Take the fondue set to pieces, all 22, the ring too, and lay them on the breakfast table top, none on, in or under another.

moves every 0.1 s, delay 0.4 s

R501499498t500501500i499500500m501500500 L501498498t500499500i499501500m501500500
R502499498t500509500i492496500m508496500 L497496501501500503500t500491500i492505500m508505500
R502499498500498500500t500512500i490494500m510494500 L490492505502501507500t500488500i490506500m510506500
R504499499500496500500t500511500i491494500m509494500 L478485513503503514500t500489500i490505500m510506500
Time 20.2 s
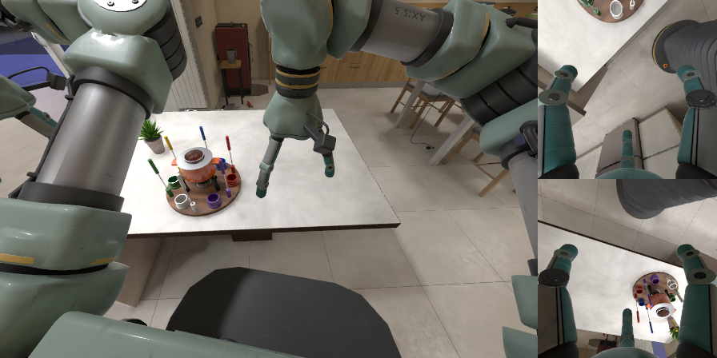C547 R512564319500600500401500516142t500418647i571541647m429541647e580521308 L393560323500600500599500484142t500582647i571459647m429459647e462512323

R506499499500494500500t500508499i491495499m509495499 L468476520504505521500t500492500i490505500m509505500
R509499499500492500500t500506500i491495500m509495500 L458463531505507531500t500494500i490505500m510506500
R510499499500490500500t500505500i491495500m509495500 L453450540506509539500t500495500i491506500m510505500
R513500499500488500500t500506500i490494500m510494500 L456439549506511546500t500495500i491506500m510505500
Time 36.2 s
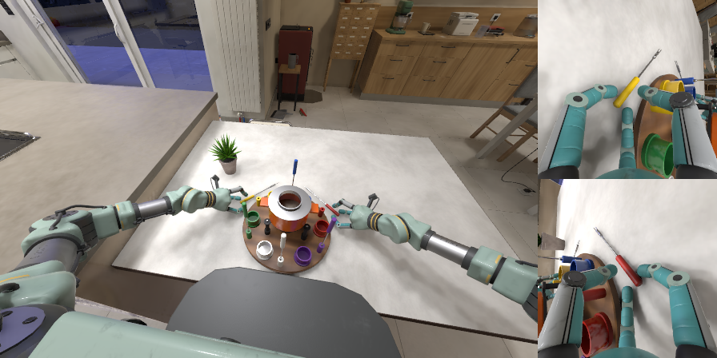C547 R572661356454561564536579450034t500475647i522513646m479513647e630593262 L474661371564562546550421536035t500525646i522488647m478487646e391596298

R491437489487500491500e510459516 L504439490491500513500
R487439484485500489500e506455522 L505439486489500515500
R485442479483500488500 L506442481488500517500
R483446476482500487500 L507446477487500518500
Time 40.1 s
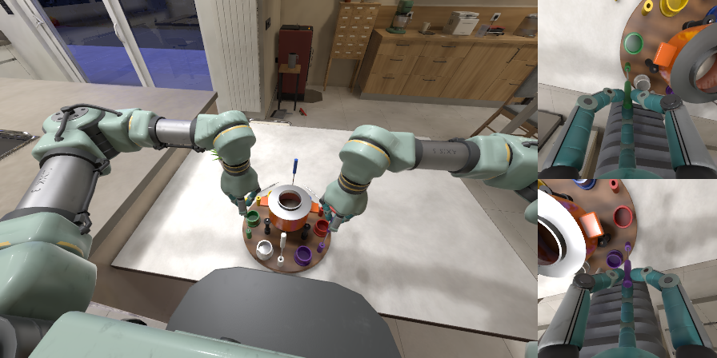C547 R546611316500600501558501419010t500487647i512507646m489507647e614549297 L485611329500600500581500559011t500514646i511494646m488493646e415551327

R501499498
hold
hold
R500499499
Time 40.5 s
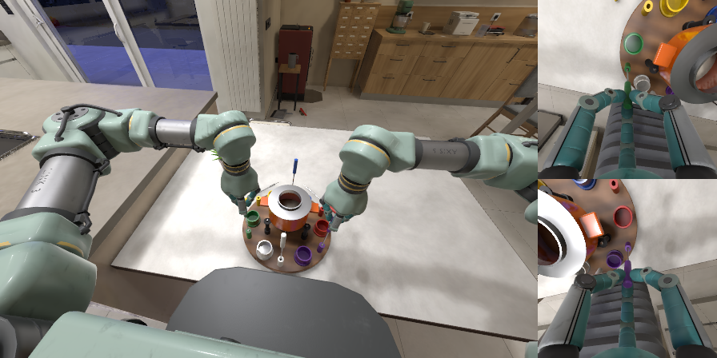C547 R546611316500600501558501419007t500488645i511506645m490506645e614549297 L485611329500600500581500559007t500512645i510495646m490494645e415551327

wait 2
R500489499 L500489499
R500477499 L500478499
R500462499 L500462499
R500455499 L498455499
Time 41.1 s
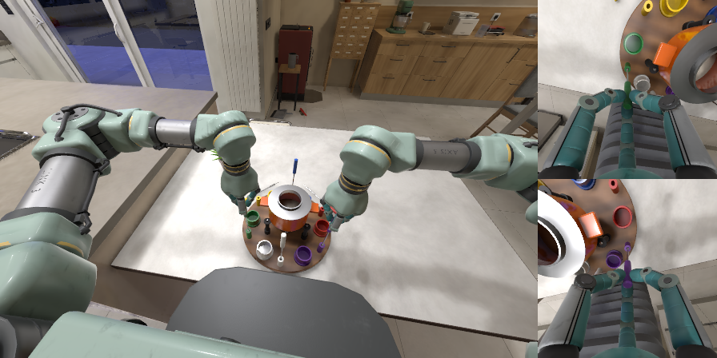C547 R547611316500600501558501419007t500489645i511506645m490505645e614549297 L485611329500600500581500559007t500512646i510495646m490494645e415551327

R504459501502500502500 L492460502502500498500
R509470506505500503500 L484473509504500495500
R517484522507500506500 L480489525505500492500
R521492539509500507500 L480499541506500491500
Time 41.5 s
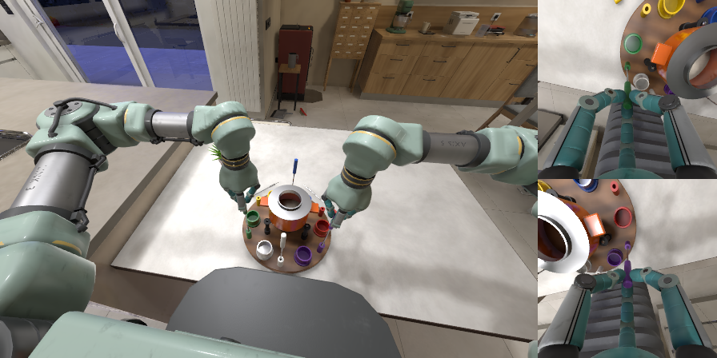C547 R547605316500600501558501419007t500489645i511506645m490505645e614545296 L485605329500600500581500559007t500512646i510495646m490494645e415547327

R524499553510500507500 L484508555507500490500
R525504557510500507500 L489513560508500490500t500487493m516511490
R525509558510500507500 L493517561508500490500
R526513557511500507500 L495519559508500490500
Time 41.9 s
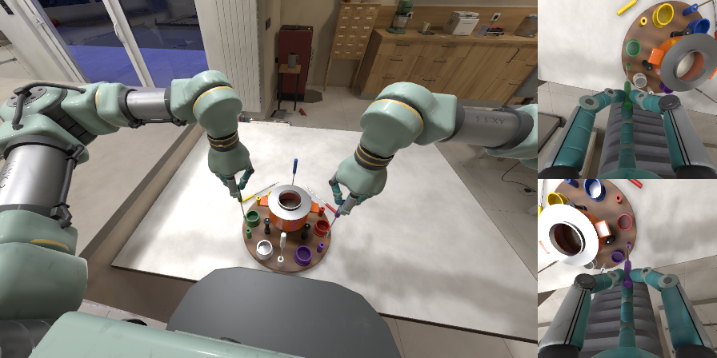C547 R550593321495600507558508419007t500488645i510506645m490505645e619539291 L480594335506600505581492559007t500512646i510495646m490494645e406542322

R526517554512500507500 L495523557508500490500
R526523551513500508500 L495526556509500488500
R527530546514500509500i486491491m515493491 L494532551511500486500
R527538540515500511500 L493537545513499484500
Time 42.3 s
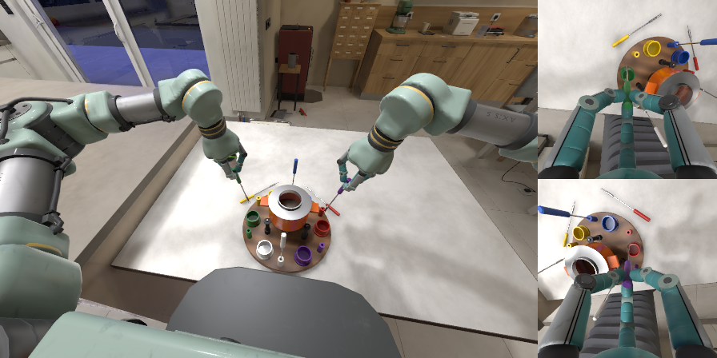C547 R559595342486597518557522421007t500488645i510506645m490505645e623545288 L476599356518597513579478557007t500512646i509495645m490494646e401549320

R527545528517500512500 L491542532513499483500
R526550515518500513500 L490543519514500482500
R524552501519501513500 L488542504514500481500
R521551490519501513500 L487540494514500481500
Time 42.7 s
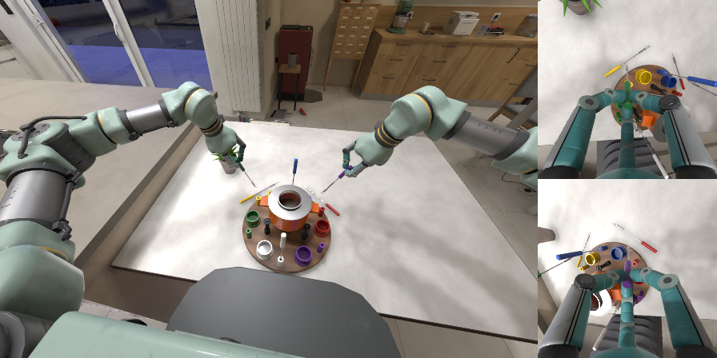C547 R568604360477592532554539426007t500489645i510506645m490506645e626556285 L475609376532592523574461554007t500512646i509495645m490494646e399561318

R517547483519500513500 L485536487513500482500
R516543480518500513500e511536456 L484534485512500483500
R516541479513500509500 L481535484509499488500
R517542478507501505500t500509495i489493493m511494493 L479540484t500490495i488507493m512508493
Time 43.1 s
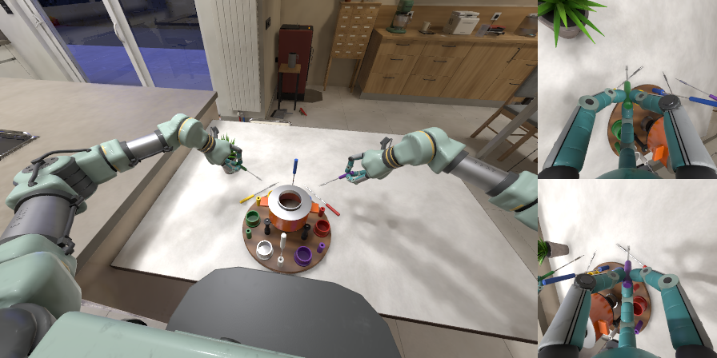C547 R575619367465581547548559434007t500489645i511506645m490506645e631569276 L472623383548581535565441547007t500512646i509495645m490494646e394573312

R515548478503500502500t500503499i496497498m504498498 L480547484502500498500t500497499i496502498m504503498
R513552480t500499500i501500500m499500500 L482552485t500501500i501500500m499500500
R509548485 L487548489t500503500i502499499m498499499
R505539490i499499499 L491538493t500501500i499501499m501501499
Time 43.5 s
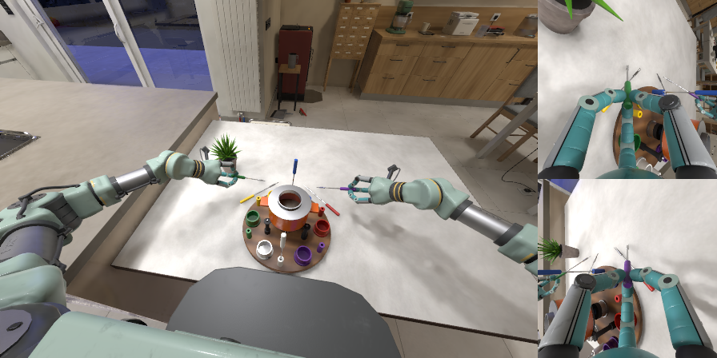C547 R582637361454563563537578449007t500489645i511507645m490506645e636585259 L466637379563563546551422537007t500512645i509495646m489494646e385587297

R503526494t500498500i500500499m500500499 L495525496t500501500i500500499m501501499
R501516496t500492501i505503500m495503500 L498515497t500506500i505497500m496498500
R500506498t500486501i509505500m490506500 L499506498t500513500i511494500m491495499
Rt500489501i509505501m490506501 Lt500512501m490495500
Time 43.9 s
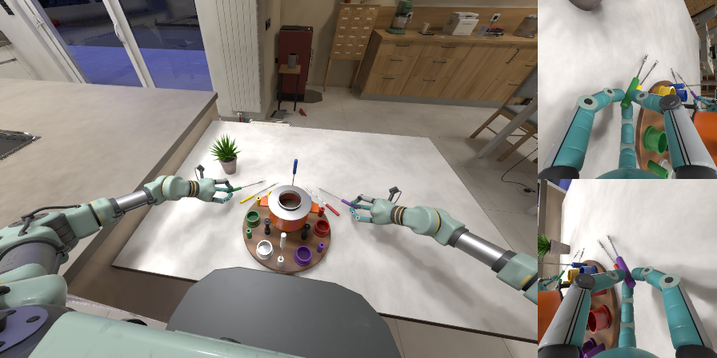C547 R587655355453561564536579450011t500488645i513508646m488507646e634592254 L460655375564562546550421536013t500514646i512493646m487492646e385594292

Rt500495501i505502501m494503501 Lt500506501i506496501m494497501
Rm498501501 Lt500500501m498499501
hold
hold
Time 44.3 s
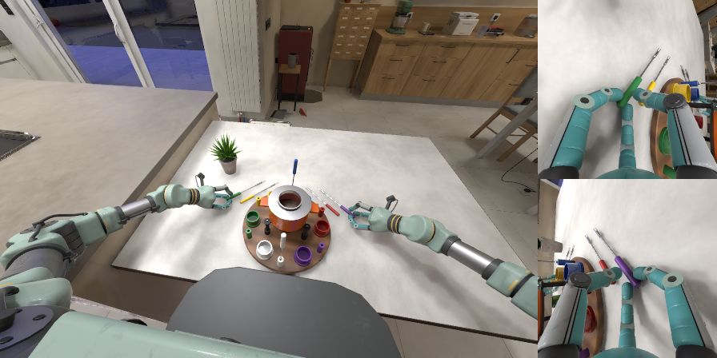C547 R587661354453561564536579450027t500477646i519511646m482510645e633595254 L459661374564562546550421536027t500523646i518490646m482489646e386597292

hold
hold
hold
hold
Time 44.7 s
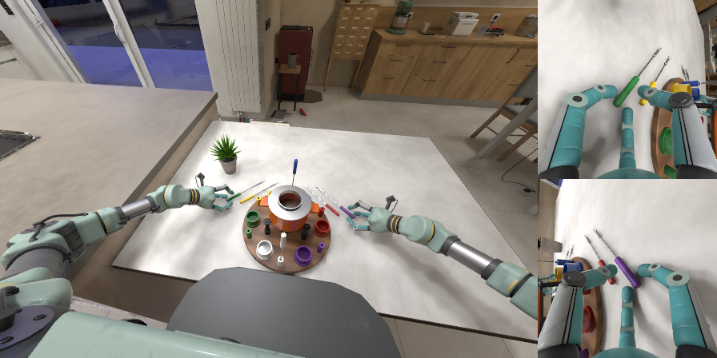C547 R587661354453561564536579450034t500475647i522512647m478512647e633595254 L459661374564562546550421536034t500525647i522487647m478488647e386597292

R499485499 L500488499
R498471498499500499500 L501477499
R491454494497500497500 L506462499498500502500
R482448488493500495500 L511454499496500505500
R471446483491500494500 L520449500494500509500
R465449478489500493500 L526450501493500511500
R460454475488500491500 L534453501491500512500
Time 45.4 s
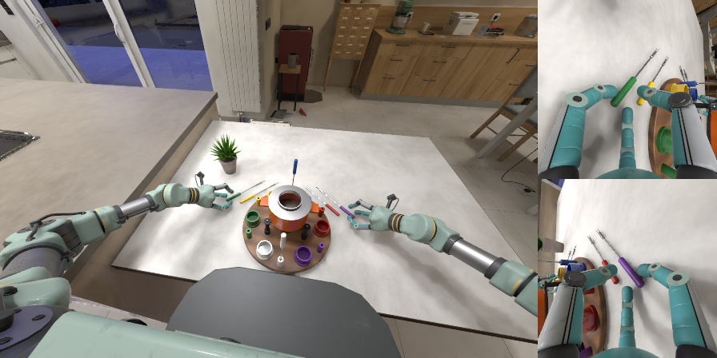C547 R587655354454562564536579450034t500475647i522512647m478512647e636590254 L459656374563562546550421536034t500525647i522487647m478488647e384593292

R458457474487500490500 L537456501490500513500
R455461472486500490500 L540459501490500514500
R453463471485500490500 L542460502490500515500
R451464470485500490500 L544462501489500516500
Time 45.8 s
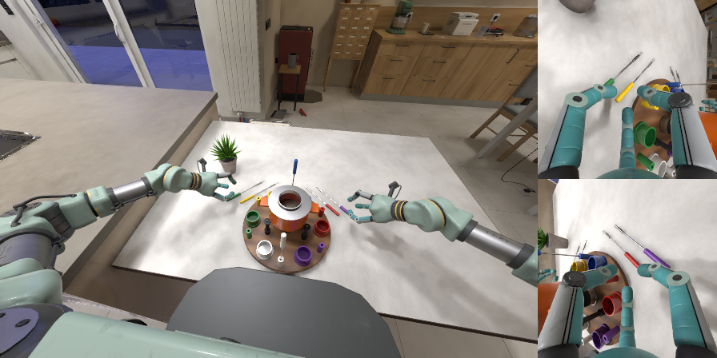C547 R577637347459572556542570442034t500475647i522512647m478512647e639580257 L466640374557571541558430542034t500525647i522487647m478488647e386583301

R451466470485499489500 L545463501489500516500
R450467469484499489500e465467561 L546465501488500516500
R450469468484499489500e456465562 L547466501489500515500
R449470468484500489500e450466560 L548467501489500515500
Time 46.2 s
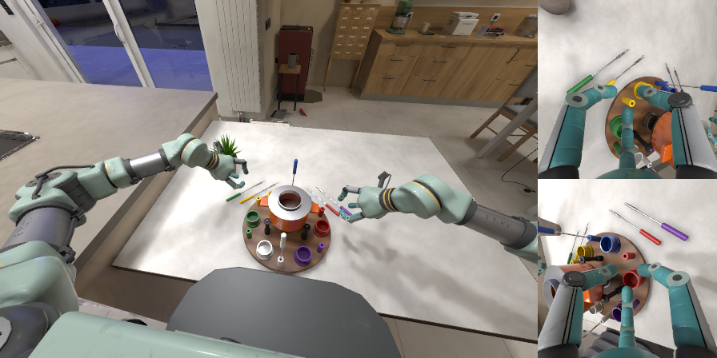C547 R562624337469584544549554431034t500475647i522512647m478512647e634574270 L480626375544584532568446549034t500525647i522487647m478488647e399574316

R449471468485500489500 L548468501490500515500
R448472468486500490500 L549470501490500514500
R448474467487500490500 L550472501491500513500
R448477467488500491500 L550475500491500512500
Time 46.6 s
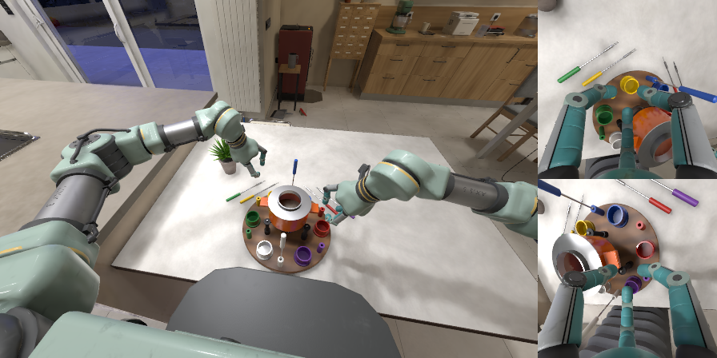C547 R545613326480594527555534424034t500475647i522512647m478512647e620562290 L495615375527594519576467555034t500525647i522487647m478488647e422560329

R449480468489500492500 L548478500493500511500
R456487472491500495500 L540486500495500508500
R466495478494500496500 L530494499497500505500
R481499486497500498500 L517499499498500503500
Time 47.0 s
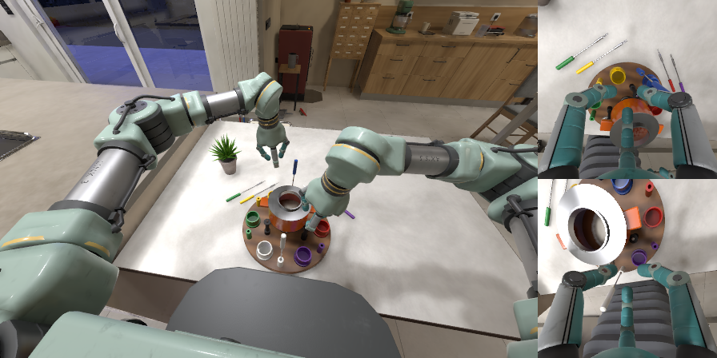C547 R527605315493599511558513420034t500475647i522512647m478512647e598552307 L512605376510599507580487558034t500525647i522487647m478488647e450547334

R491500493
hold
hold
hold
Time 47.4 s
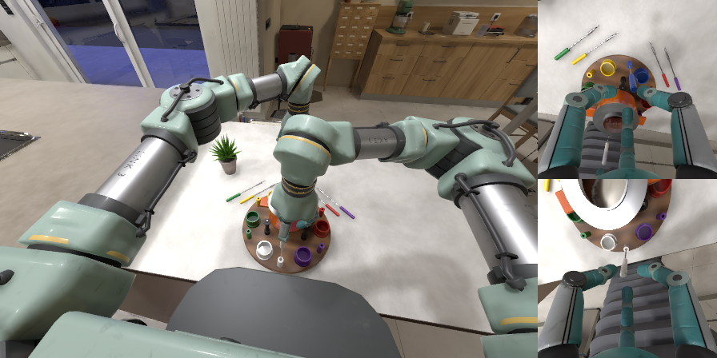C547 R513601305500600501558501419034t500475647i522512647m478512647e580550314 L526601376501600500581499559034t500525647i522487647m478488647e471543331

hold
hold
L498499498
hold
hold
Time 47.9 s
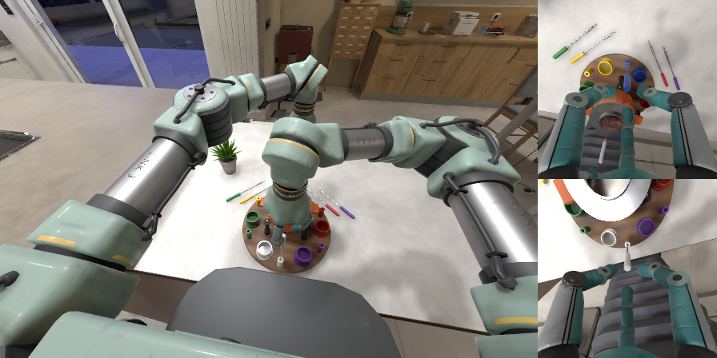C547 R512601305500600501558500419034t500475647i522512647m478512647e580550314 L527601376500600500581500559034t500525647i522487647m478488647e473543330

hold
R499509499t500503500i496498500m503498500 L499508498t500497500i497502500m503502500
R499518499t500504499i496498499m504498499 L499518498t500496499i496503499m504502499
R500526499t500504500i497499500m503499500 L499526498t500496500i497502500m503501500
R500525499t500509500i493496500m507496500 L499526499t500491500i493504500m507504500
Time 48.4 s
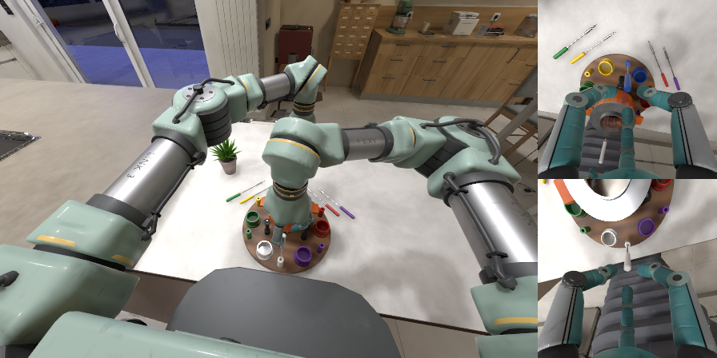C547 R512601305500600501558501419034t500475647i522512647m478512647e580550314 L527601376500600500581500559034t500525647i522487647m478488647e472543330

R500519499t500501500i498499500m502499500 L499519499t500497500i499501500m502501500
R500512498500500500500t500507497i491495496m509495496 L499512498t500494497i492505496m508505496
Rt500505500i496498500m504497500 Lt500495500i496502500m504503500
R499501498t500504501m502498501 Lt500497501i497501501m502501501
